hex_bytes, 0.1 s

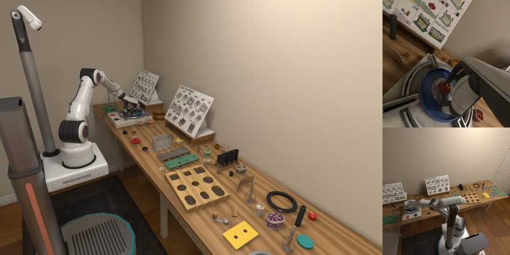R -480 688 1769, 4 100 8, 83 -8 56, 18, tips 23 39 154, 25 92 157, 9 64 89, -14 61 80, -31 60 72. Base. Camera 748, 2 41 91, 100 -5 0

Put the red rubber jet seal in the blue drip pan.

7FF7FF81B800800800FC3800800800800800800800800800800800800800800800800800800
